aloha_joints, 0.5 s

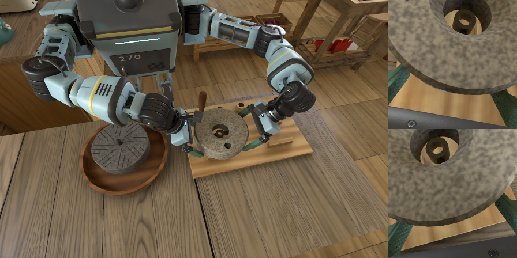R joints 129 4 -99 68 116 -54 155, 579 134 85, 7 56 -83, 99 -12 0, 110. L joints 121 49 -88 69 -56 86 -76, 594 290 87, -7 -58 -81, -99 11 0, 110. Torso joints 385. Base. Camera 877 26 634, -52 16 -84, 26 97 3
[2.114, 0.858, -1.527, 1.202, -0.970, 1.505, -1.334, 1.00, 2.244, 0.064, -1.733, 1.186, 2.031, -0.940, 2.702, 1.00, 0.385, 0.000, 0.000, 0.000]

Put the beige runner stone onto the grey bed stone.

[2.154, 0.823, -1.499, 1.248, -0.946, 1.504, -1.243, 1.00, 2.291, 0.130, -1.691, 1.255, 2.043, -0.956, 2.729, 1.00, 0.385, 0.000, 0.000, 0.000]
